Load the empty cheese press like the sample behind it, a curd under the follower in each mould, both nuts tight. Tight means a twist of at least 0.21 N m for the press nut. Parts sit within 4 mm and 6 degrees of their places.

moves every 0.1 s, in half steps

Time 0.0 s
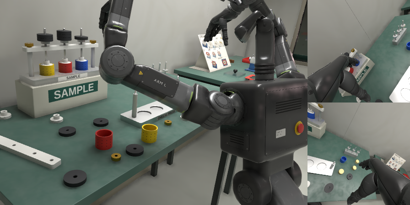C520 R572524526500600500449500586096t515488623i521606624m504606625r487607622l472604602e642510547 L470523495500600500552500414096t515512623i521394624m504394625r487393622l472396602e480538431

R503498499 L503498499
R503500499
hold
Re503494502 L503498499e500496493
Re505488503 Le500492486
R503498499e508486503 L506498499e499490483
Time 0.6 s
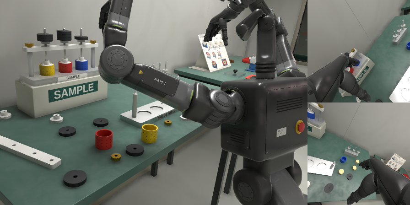C520 R572524526500600500449500586096t515488623i521606624m504606625r487607622l472604602e643508548 L470523495500600500552500414096t515512623i521394624m504394625r487393622l472396602e480537430

Re507486504 L503502499e500490481
Re509484504 Le500488478
Re509480504 Le501484477
Re509478504 Le502482475
R503500499e511476502 Le502478471
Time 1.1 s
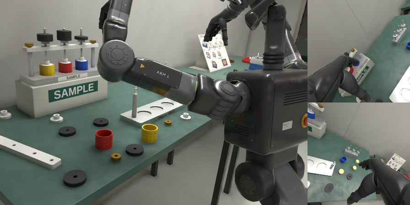C520 R572524526500600500449500586096t515488623i521606624m504606625r487607622l472604602e645503548 L470523495500600500552500414096t515512623i521394624m504394625r487393622l472396602e480533424

Re511474502 Le504478472
Re511474502 Le505476470
Re511474502 Le504474472
Re509474501 Le504476472
Re509474501 Le505474474
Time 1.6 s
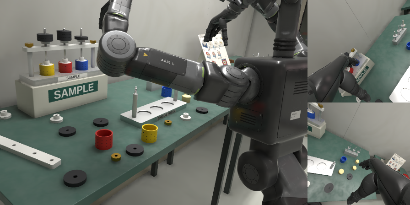C520 R572524526500600500448500586096t515488623i521606624m504606625r487607622l472604602e648496549 L470523495500600500552500414096t515512623i521394624m504394625r487393622l472396602e481527416

Re509474501 Le505474474
Re506474502 Le505474474
R506498499e506472502 Le505470474
Re506470502 L504496498e506468473
Re504470500 Le507468474
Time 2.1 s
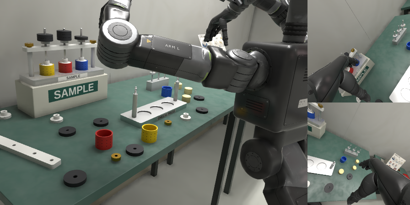C520 R573524526500600500449500586096t515488623i521606624m504606625r487607622l472604602e650489549 L470523495501600500552500414096t515512623i521394624m504394625r487393622l472396602e483519410

R503498499e504472500 Le506468476
Re503474499 Le506470480
Re502480501 Le505476484
Re500482500 L504496500e503480488
R503496499e499486502 Le502484489
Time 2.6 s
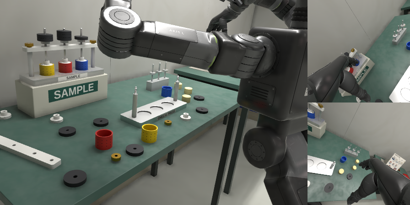C520 R572524526500600500449500586096t515488623i521606624m504606625r487607622l472604602e651483549 L470523495500600500552500414096t515512623i521394624m504394625r487393622l472396602e484512405

Re499488502 L503496499
R503496499
hold
hold
hold
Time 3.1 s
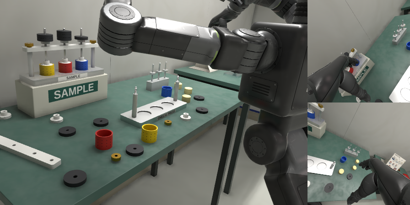C520 R572524526500600500449500586096t515488623i521606624m504606625r487607622l472604602e651482549 L470523495501600500552500414096t515512623i521394624m504394625r487393622l472396602e484510404

hold
hold
B500501503
B499502515
B498505532
B496507548
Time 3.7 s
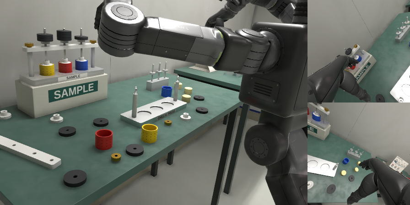C520 R568524524500600499445500583096t515488623i521606624m504606625r487607622l472604602e645482550 L467523488500600500556500417096t515512623i521394624m504394625r487393622l472396602e485510398

B495509559
B495510567
B495511569
L503496502 B495510565
B496508556
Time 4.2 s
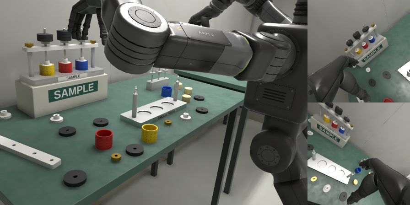C520 R546524503500600500426500567096t515488623i521606624m504606625r487607622l472604602e617482549 L458523443501600501575500434096t515512623i521394624m504394625r487393622l472396602e497510364

B497506543
B498504526
hold
hold
hold
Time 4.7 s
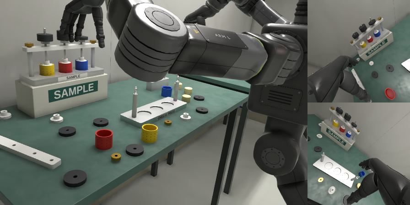C520 R542524498500600500421500562096t515488623i521606624m504606625r487607622l472604602e607482548 L458522432500600501579500438096t515512623i521394624m504394625r487393622l472396602e503510353

hold
hold
hold
hold
hold
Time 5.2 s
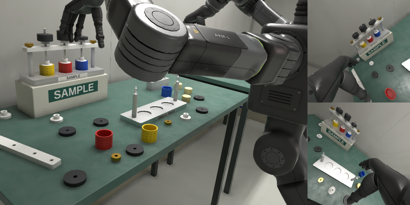C520 R542524498500600500421500562096t515488623i521606624m504606625r487607622l472604602e607482547 L457523432500600501579500438096t515512623i521394624m504394625r487393622l472396602e503510353

hold
hold
Ri501500500m501500500r500484501l500495502
Ri502500500r500456492l502471507
Ri502500500m502500500r502438465l506442491
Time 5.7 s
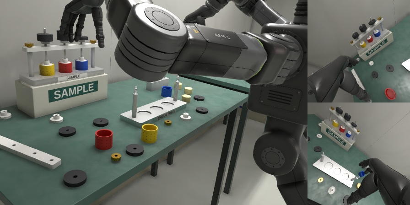C520 R542524498500600500421500562096t515488623i522605624m505606625r487574619l473585608e607482547 L458523432500600500579500438096t515512623i521394624m504394625r487393622l472396602e503510353

Rr503453448l507442463
Rr502479458l505468455
Rl501493470
Rl500501487
Rr500500498
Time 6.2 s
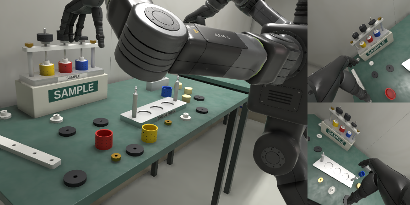C520 R542524498500600500421500562096t515488623i523606624m506606625r490539570l479539563e607482547 L458523432500600500579500438096t515512623i521394624m504394625r487393622l472396602e503510353

Rr500500498l500501497
Rr500500498l500500499 Li501500500m501500500r500516501l500505502
Rr500500498 Li502500500r500543492l502529507
Li502500500m502500500r502562465l506558491
Rr500501499 Lr503548448l507558463
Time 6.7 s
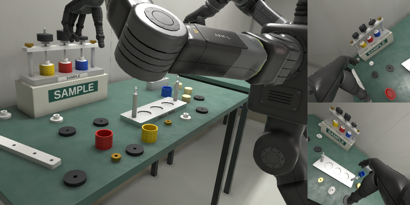C520 R542524498500600500421500562096t515488623i523606624m506606625r490539567l478539560e607482547 L458523432500600500579500438096t515512623i523395624m506394625r488450600l475443603e503510353

Ll505532455
Lr501503480l501507470
Lr500500495l500500490
Rt500502500i500495501m500498500 Lr500499496l500500495
R502500508500498500500t500507501i500492501m500493500
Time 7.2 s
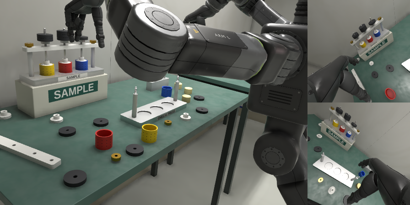C520 R542524498500600500421500562096t515489623i523602625m506605625r490540566l478539560e607482547 L458523432500600500579500438096t515512623i523394624m506394625r490460568l479462562e503510353

R501504517500496500500t500511501i501493501m500488500 Lr500500498l500499497
R497512534500492500500t500507501i501495500m500495500 Lr500500499
R495518549500486500500t500505500i500496500m500495500
R491526566499482502500t500507501i500496500m500497500r500500499l501500499
R489532579499478502500t500501500i500499500m500499500l501500500
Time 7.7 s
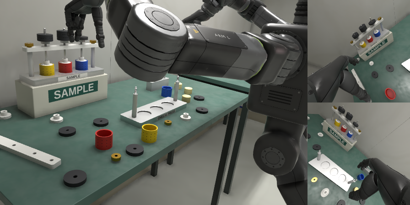C520 R540528508500600500416500554080t515500624i524594625m506595625r490540566l479539560e614488554 L458523432500600501579500438096t515512623i523394624m506394625r490460566l478461560e503510353

R488536588500476500500m500499500
R489534591500474500500
R490534589501474503500t500499500
R493534588501474503500e554542520
R492532590502474501500e545536515
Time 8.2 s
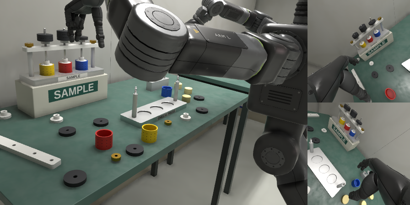C520 R537538534500600500405500531080t515499625i524594626m506594625r490540566l479539560e628502562 L457523432500600500579500438096t515512623i523394624m506394625r490460566l478461560e503510352

R490532593500474500500e536534511
R487538589499474502500
R488546585499472502500
R489558576502472501500
R489566565502476501500
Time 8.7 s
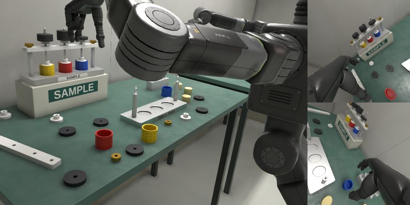C520 R533551555500600499400500507080t515499625i524594626m506594625r490540566l479539560e634512564 L458523432500600500579500438096t515512623i523394624m506394625r490460566l478461560e503510352

R490576553502484501500
R491582544
R495584530e497532501
R498580518e498528499
R499570509e497526498
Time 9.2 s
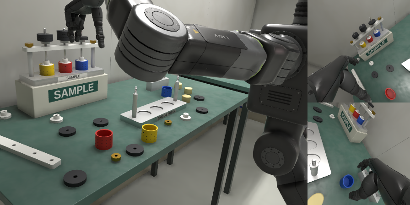C520 R530571564500600500400501502080t515499625i524594625m506594625r490540566l479539560e633522564 L457523432500600500579500438096t515512623i523394624m506394625r490460566l478461560e503510353

R500560504e497524498
R500552500e496522500
R498540499e496518500
R498526499e497512498
R500516500
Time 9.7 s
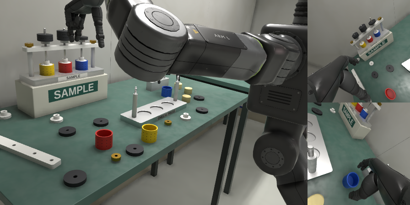C520 R530584565500600500400500502080t515499625i524594626m506594625r490540566l479539560e631527564 L457522432500600500579500438096t515512623i523394624m506394625r490460566l478461560e503510353

R503508499
hold
hold
R502498501
hold
R501504498
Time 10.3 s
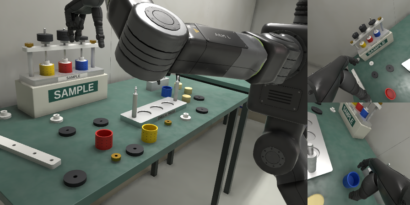C520 R529585565500600500400500502080t515499625i524594626m506594625r490540566l479539560e631527564 L457523432500600500579500438096t515512623i523394624m506394625r490460566l478461560e503510352

R502512497
R502522497
R501526498
R501524498499500502500
R500516500
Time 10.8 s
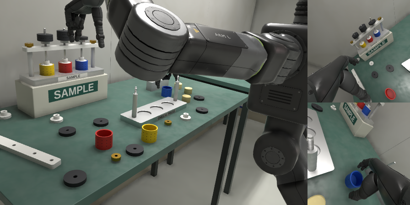C520 R529590564500600500400500502080t515499625i524594626m506594625r490540566l479539560e631530563 L457523432500600500579500438096t515512623i523394624m506394625r490460566l478461560e503510352

R503508499
hold
R503498499
hold
hold
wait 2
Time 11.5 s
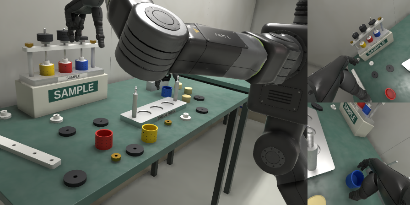C520 R529592564500600499400500502080t515499625i524594626m506594625r490540566l479539560e631530563 L457523432500600500579500438096t515512623i523394624m506394625r490460566l478461560e503510352

R504496498
hold
R504496500
hold
hold
Rt500503500i500496500m500496500
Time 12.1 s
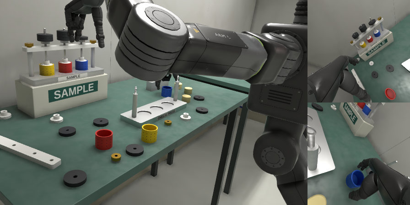C520 R529592564500600499400500502080t515499625i524594626m506594625r490540566l479539560e631530563 L457523432500600500579500438096t515512623i523394624m506394625r490460566l478461560e503510352

Rt500504500m500495500
Ri500495500m500495500
Rt500504500i500495500m500495500
Rt500504500m500495500
Ri500495500m500495500
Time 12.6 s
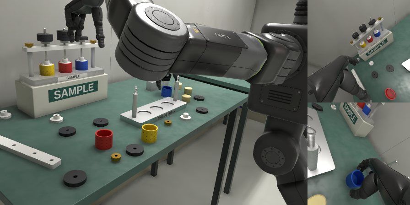C520 R529592564500600499400500502065t515506625i524586625m506586625r490540566l479539560e631530563 L457523432500600500579500438096t515512623i523394624m506394625r490460566l478461560e503510352

Rt500504500i500495500m500495500
Rt500504500i500495500m500495500
Rt500504500i500495500m500495500
Rt500504500i500495500m500495500
Rt500504500i500495500m500495500
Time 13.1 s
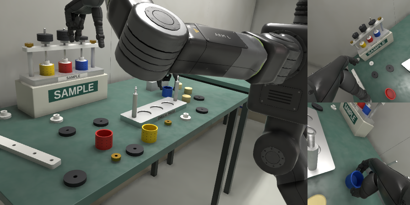C520 R529592564500600499400500502052t515511625i524578625m506578625r490540566l479539560e631530563 L457523432500600500579500438096t515512623i523394624m506394625r490460566l478461560e503510352

Rt500504500i500495500m500495500
Rt500499500i500495500m500495500
Rt500501500i500499500m500499500
Rt500508499i500498499m500498499r500500499l500500499
Rt501515498i499496499m500496498r500500497l500500497
Rt501516498i499494499m500494498
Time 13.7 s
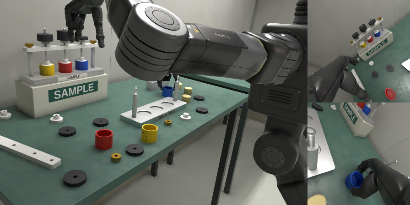C520 R529592564500600499400500502048t515513624i524576625m506576625r490540565l479539559e631530563 L457523432500600500579500438096t515512623i523394624m506394625r490460566l478461560e503510352

Ri499493499m500493498r500500497l501500497
Rt500515498i499491499m500491498r500500497l501501497
hold
Rr500500497l500500498
R503494499t501515498r500501497l500500498
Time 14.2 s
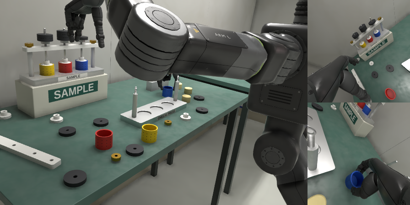C520 R529592564500600499400500502047t515513624i524575625m506575625r490540560l479540554e631530563 L457523432500600500579500438096t515512623i523394624m506394625r490460566l478461560e503510352

R503486499
R501476498500498500500
R502462497r500501498l500501498
R501450491
R497444479500498500500
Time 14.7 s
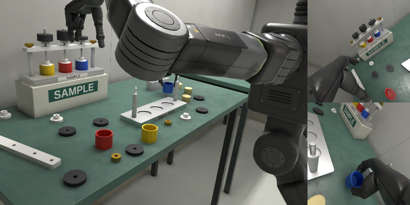C520 R529585563500600499400500501047t515513624i524575625m506575625r490541557l478541552e631528564 L458523432500600500579500438096t515512623i523394624m506394625r490460566l478461560e503510352

R491448466r499501499l500501499e489472502
R485462452
R484478444500498500500
R481486438500496500500
R481492438
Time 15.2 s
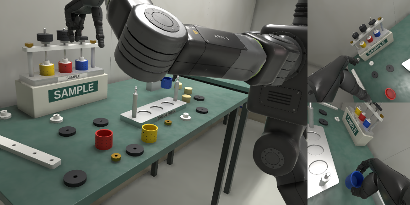C520 R525576551500600499400500499047t515513624i524575625m506575625r490542556l478542551e627524563 L457523432500600500579500438096t515512623i523394624m506394625r490460566l478461560e503511353

R481494438500498500500
R480496435
R480496435500498500500
R484496437500498500500e464494489
R491498437500498500500e469492489
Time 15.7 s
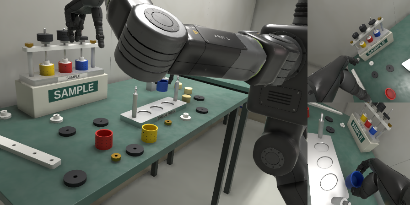C520 R519576534500600500400500497047t515513624i524575625m506575625r490542556l478542551e618523561 L457523432500600500579500438096t515512623i523394624m506394625r490460566l478461560e503510353

R501500439500498500500
R517510444
R531514456
R538520467
R536524478
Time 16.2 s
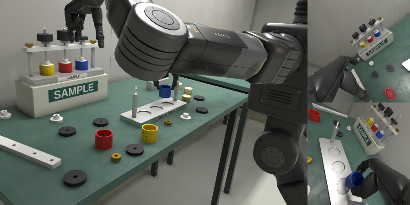C520 R523578521500600500400500497047t515513624i524575625m506575625r490542556l478542551e617525561 L457523432500600500579500438096t515512623i523394624m506394625r490460566l478461560e503510352

R525526487
R515522495
R507518500
R503512499
hold
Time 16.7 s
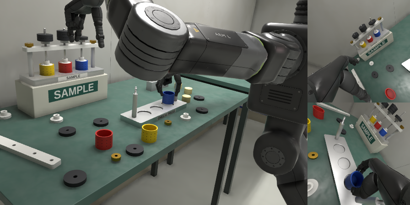C520 R527585519500600500400500497047t515513624i524575625m506575625r490542556l478542551e619528561 L457523432500600500579500438096t515512623i523394624m506394625r490460566l478461560e503510352

hold
hold
R503500502
R503502502
R503506499
R503506499
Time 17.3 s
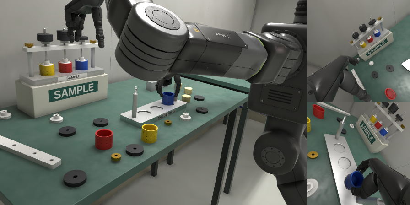C520 R527586519500600500400500497047t515513624i524575625m506575625r490542556l478542551e619528561 L457523432500600500579500438096t515512623i523394624m506394625r490460566l478461560e503510352

R503506499
R502506501
R502508501
R503508499
R504506500
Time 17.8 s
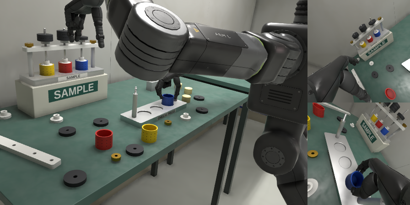C520 R527588519500600500400500497047t515513624i524575625m506575625r490542556l478542551e618530561 L457523432500600500579500438096t515512623i523394624m506394625r490460566l478461560e503510352

hold
hold
R502498501
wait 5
R504500500t501508499i500496499m500496499
Rt500501500i500499500m500499500
Rt500499500i500501500m500501500
Rt500499500i500502500m500502500
Rt500498500i500503500m500503500
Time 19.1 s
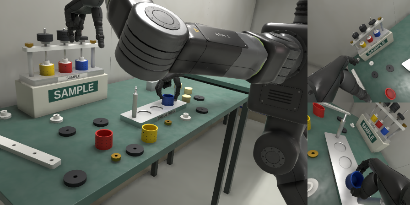C520 R527588519500600500400500497050t515511624i524576625m506576625r490542556l478542551e619530561 L457523432500600500579500438096t515512623i523394624m506394625r490460566l478461560e503510352

Rt500498500i500503500m500503500
Rt500493500i500510500m500509500r500500503l500499503
Rt500496500r500499504
Rt500499500i500506500r500498508l501498506
Rt500501500l500500503
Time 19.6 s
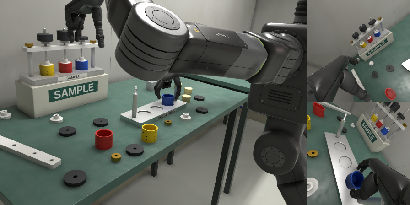C520 R527588519500600500400500497065t515506624i524586625m506586625r490540562l478540556e619530561 L457523432500600500579500438096t515512623i523394624m506394625r490460566l478461560e503510352

Rl500501503
Rr500500502l500500502
hold
Rr500500501
Rl501500501
R503492499
R503486499l500500501
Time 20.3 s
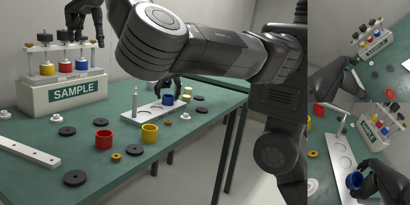C520 R527587519500600500400500497065t515507624i524587625m506586625r490540566l479540559e619530561 L457523432500600500579500438096t515512623i523394624m506394625r490460566l478461560e503510352

R502472501l500499501
R502458501
R502440501
R504424500
R506412502
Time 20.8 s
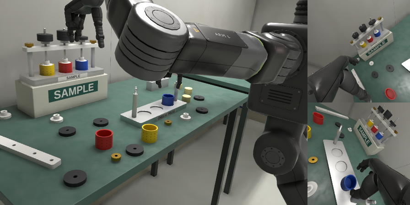C520 R527573519500600500400500497065t515507624i524587625m506586625r490540566l478539560e619524561 L457523432500600500579500438096t515512623i523394624m506394625r490460566l478461560e503510352

R508406503e505450503
R518412512500502500500e516452505
R532422528500504500500e533460507
R544444545500508500500e553476510
R552464560500512500500e565486511
